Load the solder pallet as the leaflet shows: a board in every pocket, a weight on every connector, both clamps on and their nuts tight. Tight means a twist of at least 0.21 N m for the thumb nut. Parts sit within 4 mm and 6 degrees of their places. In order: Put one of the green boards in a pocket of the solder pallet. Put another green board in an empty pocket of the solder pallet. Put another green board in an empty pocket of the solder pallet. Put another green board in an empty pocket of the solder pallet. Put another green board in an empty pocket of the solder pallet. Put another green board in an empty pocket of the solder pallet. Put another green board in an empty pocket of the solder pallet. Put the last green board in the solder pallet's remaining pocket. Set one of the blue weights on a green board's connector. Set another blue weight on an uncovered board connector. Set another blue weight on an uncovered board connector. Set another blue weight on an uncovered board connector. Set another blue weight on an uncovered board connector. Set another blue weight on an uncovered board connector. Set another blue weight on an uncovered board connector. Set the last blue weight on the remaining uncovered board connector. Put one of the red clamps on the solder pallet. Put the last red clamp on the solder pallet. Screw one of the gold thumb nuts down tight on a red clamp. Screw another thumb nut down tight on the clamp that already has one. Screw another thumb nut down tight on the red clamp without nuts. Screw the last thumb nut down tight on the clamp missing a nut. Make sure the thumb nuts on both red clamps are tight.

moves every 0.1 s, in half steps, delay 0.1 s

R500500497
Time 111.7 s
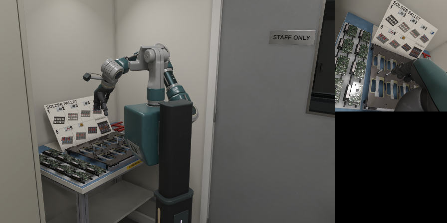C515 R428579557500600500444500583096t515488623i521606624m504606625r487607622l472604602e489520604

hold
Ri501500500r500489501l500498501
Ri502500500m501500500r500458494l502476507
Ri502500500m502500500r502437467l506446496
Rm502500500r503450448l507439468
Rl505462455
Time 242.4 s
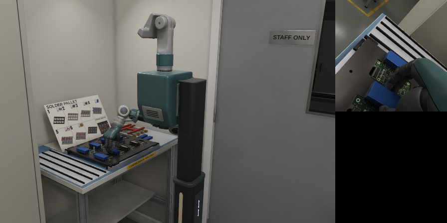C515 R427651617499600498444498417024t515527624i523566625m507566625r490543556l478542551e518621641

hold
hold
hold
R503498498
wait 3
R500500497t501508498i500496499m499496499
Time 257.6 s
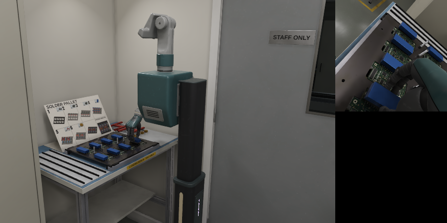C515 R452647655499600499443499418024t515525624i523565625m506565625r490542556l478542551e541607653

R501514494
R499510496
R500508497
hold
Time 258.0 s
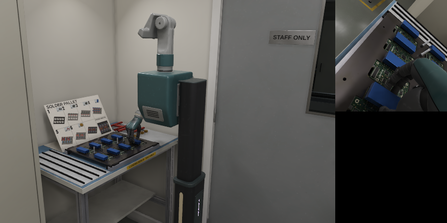C515 R452650655499600499443499418024t515525624i523565625m506565625r490542556l478542551e541608652

R500500497
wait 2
R500500497t500508498i500496499m500496499
R500502497t499500500i500499500m500499500
Rt500499500i500501500m500501500
R500500497t500499500i500502500m500502500
R500498497t500499500i500503500m500503500
R500494497t500498500i500503500m500503500
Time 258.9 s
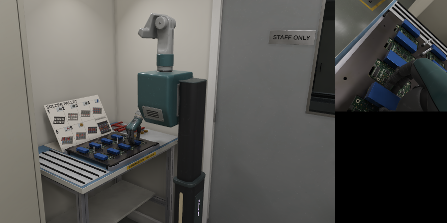C515 R452651655499600499443499418028t515523624i524566625m506566625r490542556l478542551e541608652

R500486497t500493500i500509500m500509500r500500503l500499503
R500476500500502500500r500499504
R497468517500512500500t500497500r500497504l501498506
R494464533500524500500r500499505l500499503
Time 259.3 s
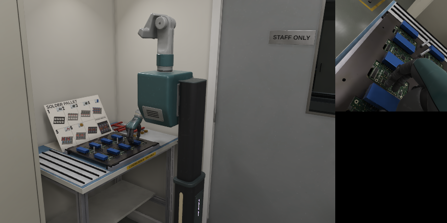C515 R452648655499600499442499418041t515518624i524574625m507574625r490542559l478541553e541607653

R492474547500544500500l501498503
R489488554500562500500r500500504l501499503
R489498557500572500500r500500502
R489500557500574500500r500500502
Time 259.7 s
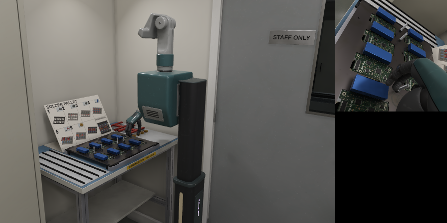C515 R450643665499600499420498440043t515517624i524576625m507576625r490540564l479539557e544606653

R488502555501574502500l500500501e511516480
R488504555503574500500r500500501
R488506555502574499500
R488504555501574502500
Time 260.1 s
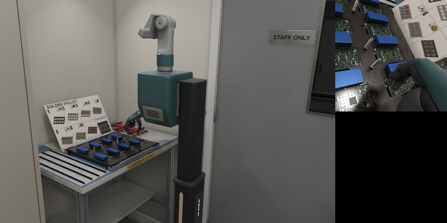C515 R448644678499600498400498491043t515517624i524576625m507576625r490540566l479539559e546608650

R488504555501574502500
R488504555502574499500
R486502556502574499500
R488504555502574499500
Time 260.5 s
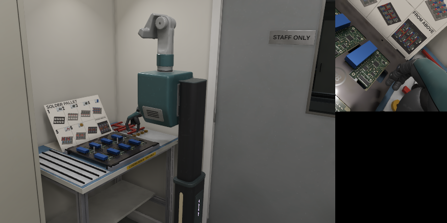C515 R445645690498600498411499545043t515517624i524576625m507576625r490540566l479539559e542614646

R488504555502574499500
R488504555502574499500
R488504555502574499500
R488504555503574498500
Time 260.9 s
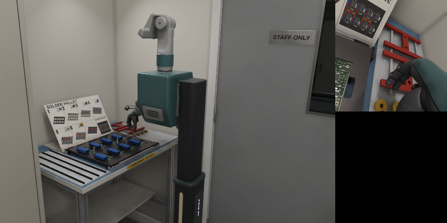C515 R442647703497600497447501585043t515518624i524576625m507576625r490540566l479539559e528619643

R488504555503574498500
R488502555502574499500
R488504555502574499500
R489504557502574499500
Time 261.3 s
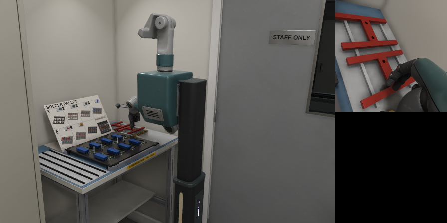C515 R440648716497600498499502600043t515518624i524576625m507576625r490540566l479539559e509619643

R489506557500568497500
R487508558500562497500
R489510547502542499500
R493510532502520499500
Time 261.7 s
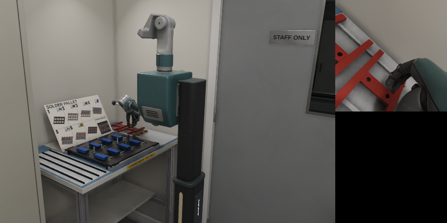C515 R437650729497600498548503588043t515518624i524576625m507576625r490540566l479539559e487607648

R499506516502508499500
R500500503
hold
hold
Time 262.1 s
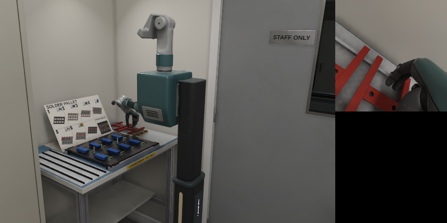C515 R436652734498600499557502582043t515518624i524576625m507576625r490540566l479539559e481600651

hold
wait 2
R501496494
hold
hold
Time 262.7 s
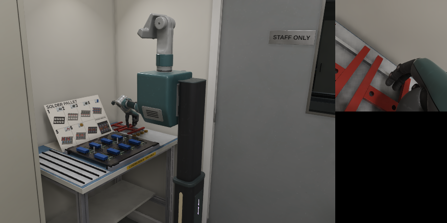C515 R436652734498600499556502583043t515518624i524576625m507576625r490540566l479539559e481600651

hold
R503516498t500504500i500496500m500496500
R505532497t500505500i500495500m500495500
R503530498m500495500
R500516497t500504500i500495500m500495500
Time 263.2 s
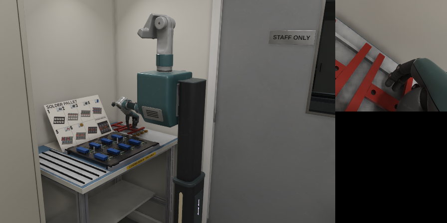C515 R436656734498600499556502582037t515520624i524573625m506573625r490540566l479539559e481600651

Rt500503500i500495500m500495500
R501500494t500503500i500495500m500495500
Rt500503500i500495500m500495500
R502498496t500504500i500495500m500495500
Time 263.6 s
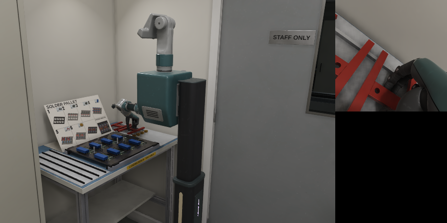C515 R436658734498600499556502583028t515524624i524567625m506567625r490540566l479539559e480599651

Rt500504500i500495500m500501500
Rt500503499i500498499m500498499
Rt501511497i499495498m499494497r500500498l500501498
R502496496t502519495i498491497m499490497r500500497l501500497
R502488496t502520494i498490497m499490497l501500497
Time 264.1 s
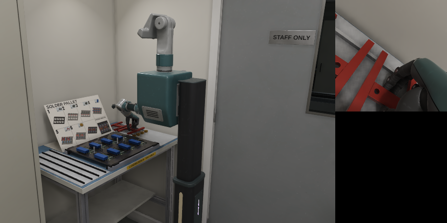C515 R436658734498600499557502582022t515527624i524564625m506564625r490540565l479539559e480599651

R502476496t502520494i499489497r500500497l501501497
R500458493500498500500t502520494i499489497m500490496r500500497l500500498
R498442484500494500500r500500497l500500498
R493434466500486500500r500500497l500500498
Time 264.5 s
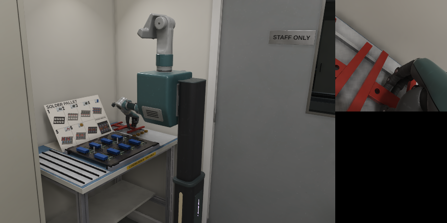C515 R436654733498600499556502583021t515528624i524563625m506563625r490540561l479540555e481601650

R487436443500478500500
R481454421500468500500r500501497l500501498
R476470407500462500500e539548468
R473484399500460500500
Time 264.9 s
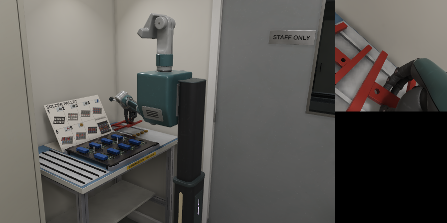C515 R433642723497600499542502591021t515527624i524563625m506563625r490540558l479540553e488610646

R473490399500460500500r499501499l500501499
R472496398499458498500
R472494398499458498500
R472494398498460501500r500501499
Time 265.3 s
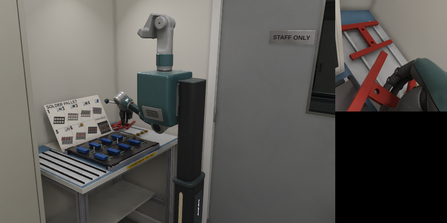C515 R428639702498600499513501599021t515527624i524563625m506563625r490542557l478541551e495619638

R472494398498460501500e524522475
R473494399500460500500
R473492399500460500500
R472492398500458500500
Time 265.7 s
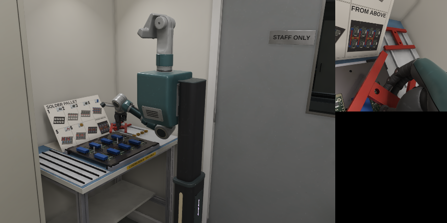C515 R422638680498600499483500599021t515527624i524563625m506563625r490542556l478541551e501624631

R472494398499458498500
R473494399497460500500
R473492399498460501500
R474492398500460500500e502506489
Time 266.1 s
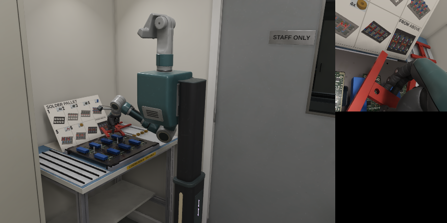C515 R416637658499600499454501589021t515527624i524563625m506563625r490542556l478541551e502627626

R474494398500460500500
R473494399500460500500e495498503
R472496398498460501500e492492513
R473500404498468501500e486494505
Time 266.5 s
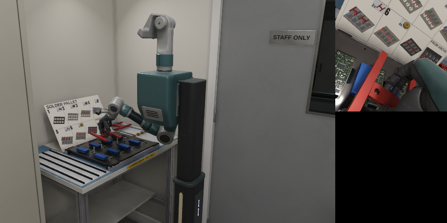C515 R410636637499600499429500571021t515527624i524563625m506563625r490542556l478541551e502628624

R476510411498478501500e483492507
R484516436500488500500e489494508
R492520469
R498512487
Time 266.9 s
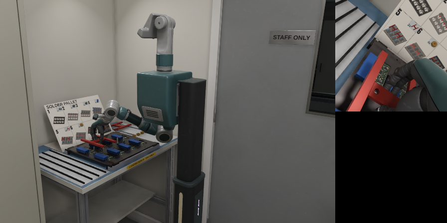C515 R405638619499600499418499557021t515527624i524563625m506563625r490542556l478541551e499627625

hold
hold
hold
R500498497500498500500
R500500497
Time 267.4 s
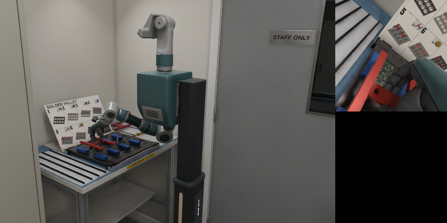C515 R405640617499600499418500557021t515527624i524563625m506563625r490542556l478541551e499627625

R500508500
R497516500502502499500
R499520498
R499518496
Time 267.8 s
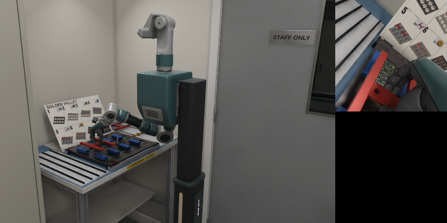C515 R404642618499600499418500557021t515527624i524563625m506563625r490542556l478541551e500627625

R500520497
R500520497
R500516497
R500510497
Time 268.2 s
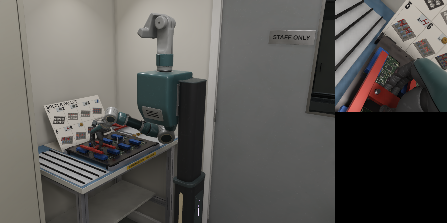C515 R404647618499600499418500557021t515527624i524563625m506563625r490542556l478541551e502628624

hold
R500500497
hold
hold
hold
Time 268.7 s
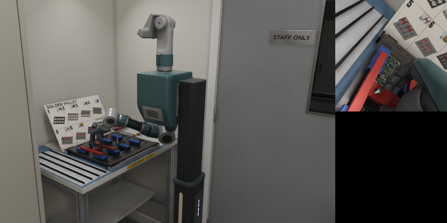C515 R404648618499600499418500557021t515527624i524563625m506563625r490542556l478541551e502628623

hold
R502500499
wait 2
R499498498
hold
Rt501516496i498492498m500492497
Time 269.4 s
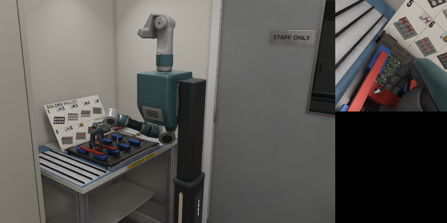C515 R404649618499600499418500557021t515527624i524563625m506563625r490542556l478541551e502628624

R500500497t500505499i499497499m500497499
Rt500499500i500501500m500501500
Rt500499500
Rt500499500i500502500m500502500
Rt500498500i500502500m500502500
R500496497t500495500i500507500m500507500r500499501l500499501
R500488497t500491500i500511500m500511500r500497503l501498503
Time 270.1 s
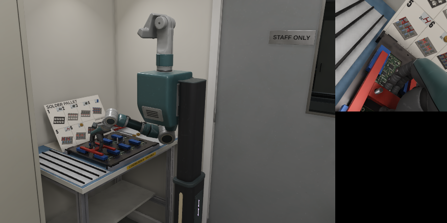C515 R404649618499600499418500557027t515524624i524566626m507566625r490542556l478541551e502628623

R500478497t500494500r500498506l501498505
R500460497
R500446497r500500503
R500450497r500500502l500500502
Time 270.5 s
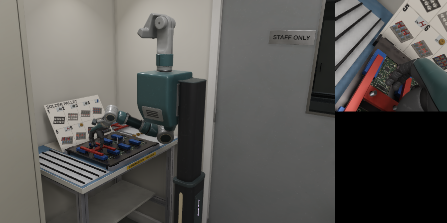C515 R404642618499600499418500557044t515517624i524576626m507576625r490540562l479539556e501628624

R500466497r500500502
R500482497r500500502l500500502
Rr500500502
Rr500500502l500500502
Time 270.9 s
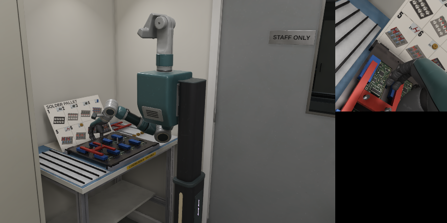C515 R404636618499600499418500557044t515517624i524577626m507577625r490540564l478539558e497627625

hold
B501500499
B506500496
B517499489
B528497482
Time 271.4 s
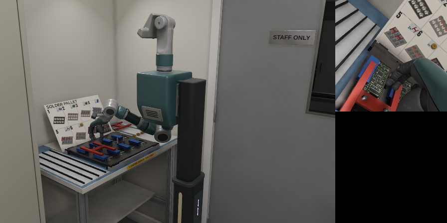C515 R404636619499600500418500557044t515517624i524577626m507577625r490540566l478539560e497627625

B538496475
R497502502 B545496471
B548496468
B546496469
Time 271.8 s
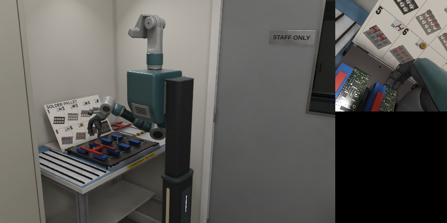C515 R396636639499600500423500564044t515517624i524577626m507577625r490540566l478539560e490627635

B542496472
B535497477
B526498483
B514499490
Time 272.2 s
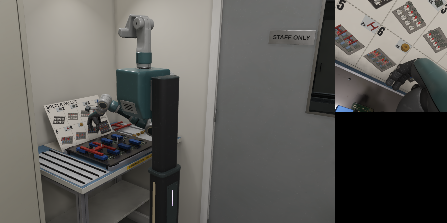C515 R390636659499600499428500570044t515517624i524577626m507577625r490540566l478539560e483627649

hold
hold
hold
hold
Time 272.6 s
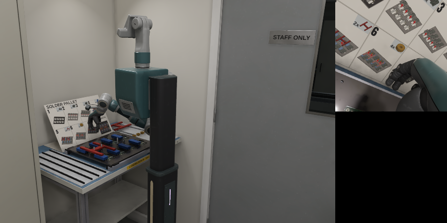C515 R390636660499600500429500570044t515517624i524577626m507577625r490540566l478539560e482627651

hold
hold
hold
hold
